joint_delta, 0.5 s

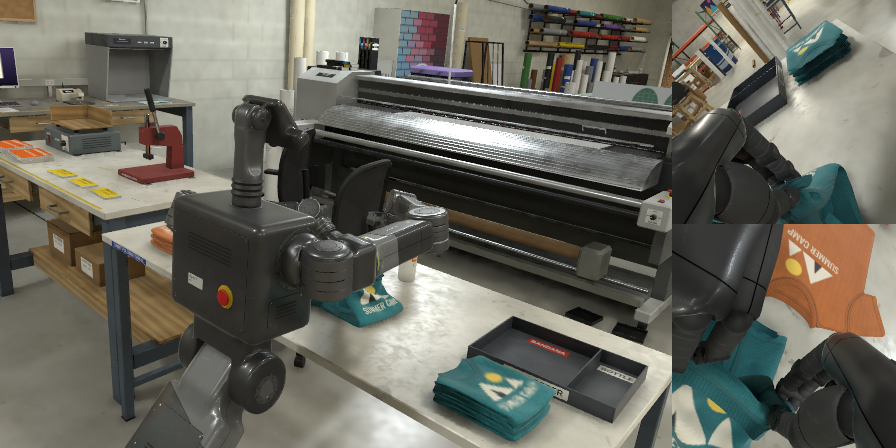R joints 96 5 -99 56 110 -63 -36, 557 54 115, 0 -22 -97, 13 97 -22, 0, tips 14 38 124, 20 54 125, 3 53 126, -12 47 122, -28 49 109. L joints 65 47 -66 106 107 -52 -41, 427 59 117, 0 -31 -95, -7 95 -31, 0, tips 13 -38 124, 21 -50 126, 3 -52 126, -12 -48 122, -28 -49 109. Torso joints 281. Base. Camera -757 -922 778, 72 63 -31, 67 -74 6

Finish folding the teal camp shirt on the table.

R451367503352429481521499t504529486i500485493m501490495r500500500l500500500 L380560555444641508274501t505472487i498519492m501510495r500500500l500499500 B500500500
